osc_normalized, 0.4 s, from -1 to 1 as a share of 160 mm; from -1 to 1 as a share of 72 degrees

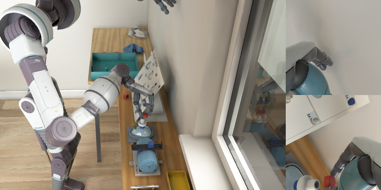R 571 -107 152, 22 -49 -84, 93 35 4, 12, tips 20 35 153, 24 79 155, 9 55 81. L 623 168 638, 82 -6 -57, -11 -99 -4, 119, tips 21 13 152, 30 -130 154, 6 -130 154. Camera 773 -1442 1131, -14 83 -54, 98 19 4

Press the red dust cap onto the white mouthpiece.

[-0.079, 0.029, -0.024, -0.001, 0.001, 0.025, 1.00, -0.002, -0.011, 0.002, -0.005, 0.009, 0.003, 0.000, 0.000, 0.000, 0.000, 0.000, 0.000, 0.000, 0.000, 0.000, -1.00, 0.000, 0.000, 0.000, 0.000, 0.000, 0.000, 0.000, 0.000, 0.000]
